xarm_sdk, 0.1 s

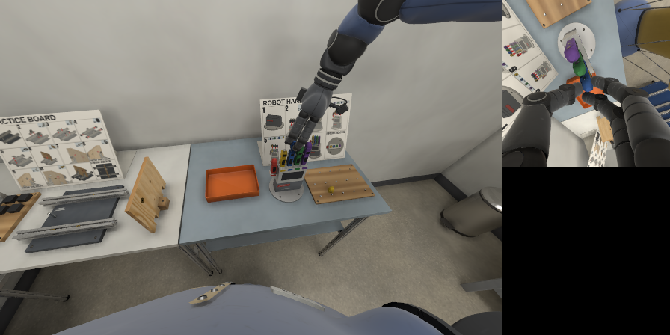R 563 -92 263, -9 26 -96, -97 21 14, 4, tips 0 -16 175, 15 17 178, -15 3 175. Base. Camera 133 2 614, 66 6 -75, 9 -100 0
arm.set_servo_cartesian([563.2, -92.2, 263.4, 171.5, 13.6, -104.6])
arm.set_gripper_position(20)
arm.move_thumb(0.0, -16.2, 175.4)
arm.move_index(15.2, 17.0, 178.0)
arm.move_middle(-15.2, 2.8, 174.7)
base.move(0.0, 0.0, 0.0)

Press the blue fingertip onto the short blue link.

arm.set_servo_cartesian([564.3, -91.4, 261.8, 170.4, 13.3, -104.8])
arm.set_gripper_position(0)
arm.move_thumb(0.0, -10.3, 173.2)
arm.move_index(15.2, 8.0, 175.0)
arm.move_middle(-15.2, 3.6, 175.2)
base.move(0.0, 0.1, 0.0)
